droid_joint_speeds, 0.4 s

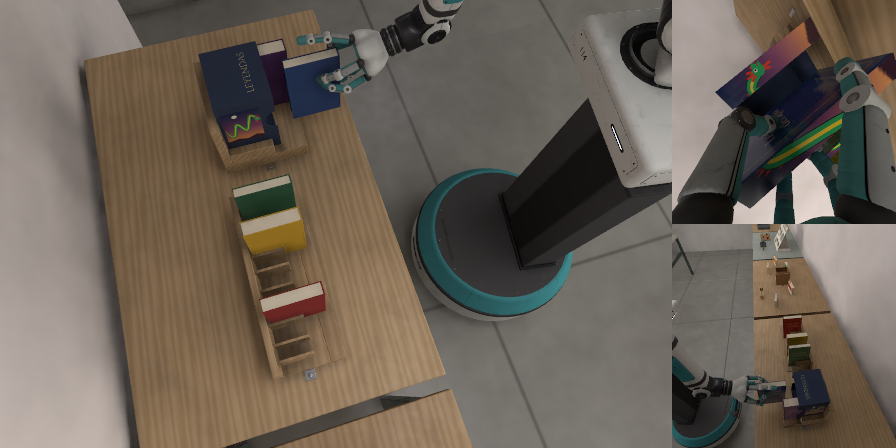R joints 31 51 118 -41 -60 -82, 648 -180 196, 92 12 -37, -13 99 0, 20, tips 0 -20 145, 89 -29 145, 10 14 144, -9 14 145, -90 -29 145. Torso joints 880. Base. Camera 724 473 1039, -6 -34 -94, -99 14 2

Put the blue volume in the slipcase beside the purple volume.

[0.07, 0.02, -0.07, -0.09, 0.02, 0.05, 0.97, 0.000, 0.000, 0.000, 0.000, 0.000, 0.000, 0.000, 0.000, 0.000, 0.000, 0.000, 0.000, 0.000, 0.000, 0.000, 0.000, 0.000, 0.000, 0.000]
